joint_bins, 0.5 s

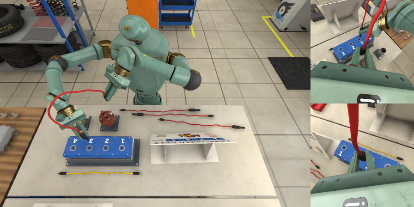R joints 113 33 -91 78 122 -65 11, 659 -97 281, 45 53 -72, 77 -64 1, 20. L joints 126 24 -76 109 107 -95 90, 489 -15 407, 67 -38 -64, -50 -87 -1, 15. Torso joints 295. Base. Camera 808 296 957, -52 -13 -84, -26 97 1

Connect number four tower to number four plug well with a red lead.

113 137 149 85 167 92 63 0 99 93 100 144 67 134 177 0 128 128 128 128
